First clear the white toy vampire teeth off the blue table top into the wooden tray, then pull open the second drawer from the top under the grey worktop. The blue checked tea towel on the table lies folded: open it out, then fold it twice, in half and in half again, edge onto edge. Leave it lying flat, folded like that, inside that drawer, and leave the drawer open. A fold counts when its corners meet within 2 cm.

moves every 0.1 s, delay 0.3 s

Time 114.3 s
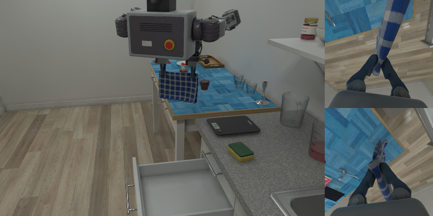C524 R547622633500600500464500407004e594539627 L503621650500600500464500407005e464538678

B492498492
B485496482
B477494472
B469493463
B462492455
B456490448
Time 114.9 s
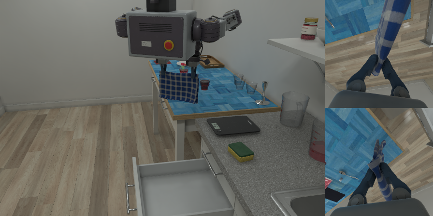C524 R548622627500600500461500408004e596539617 L505621646500600500461500408005e468538674

B450489441
B445489434
B441489429
B437488425
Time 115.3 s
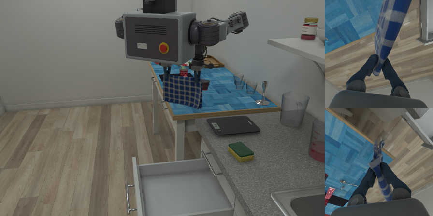C524 R551621603500600500448500414004e596539583 L510621627500600500448500414005e479538659

B434487422
B432487420
B432487419
B432487419
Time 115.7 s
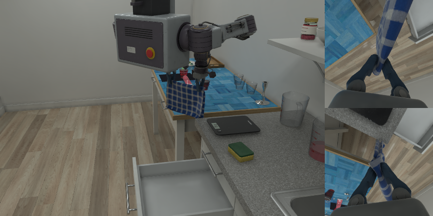C524 R548621566500600500431500428004e587539535 L514621598500600500431500428005e490538635

B433488420
B436488423
B439488427
B442488431
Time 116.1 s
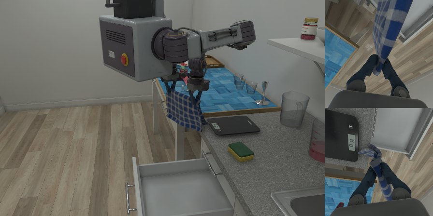C524 R535621525500600500415500447004e566539486 L510621565500600500415500447005e496538607

B447489436
L500500501 B453490443
B459491451
B465492459
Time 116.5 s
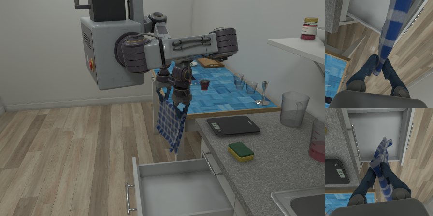C524 R515622493500600500406500467004e539539450 L500622537500600500406500467004e496538583

B473494467
B481495476
B488497486
hold
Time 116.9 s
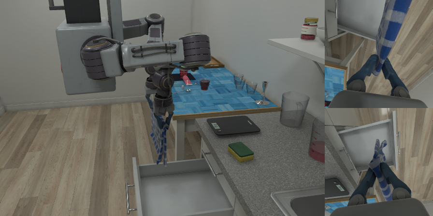C524 R499622475500600500402500480004e518539430 L490622521500600500402500480004e493538568

hold
hold
hold
hold
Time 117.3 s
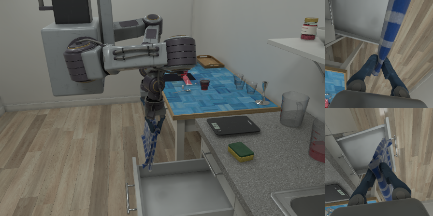C524 R495622471500600500401500484004e514539427 L487622517500600500401500484004e492538565

hold
hold
hold
hold
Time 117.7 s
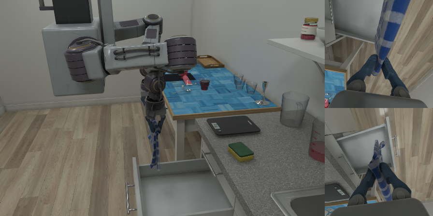C524 R495622471500600500401500484004e514539427 L487622518500600500401500484004e492538565

hold
hold
hold
R500502500 L500502500
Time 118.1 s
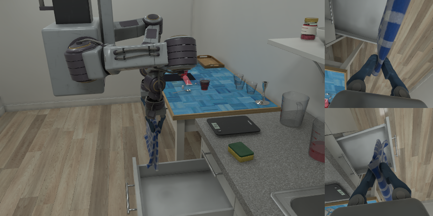C524 R495622471500600500401500484004e514539427 L487622518500600500401500484004e492538565

R500506500e500506500 L500506500e500506500
R500512500e500512500 L500512500e500512500
R500518500e500518500 L500518500e500518500
R500523500e500523500 L500523500e500523500
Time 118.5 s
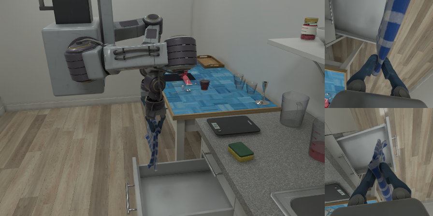C524 R495622471500600500401500484004e514539427 L487622518500600500401500484004e492539565

R500528500e500527500 L500528500e500527500
R500533500e500531501 L500533500e501531499
R500531500e500530501 L500531500e500530500
R500530500e500530500 L500530500e500530500
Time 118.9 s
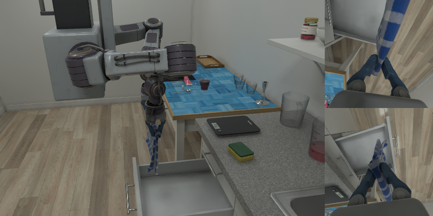C524 R495628471500600500401500484004e514546427 L487628518500600500401500484004e492546565

R500530500e500530500 L500530500e500530500
R500530500e500530500 L500530500e500530500
R500529500e500530500 L500529500e500529500
R500527500e500528500 L500527500e500527500
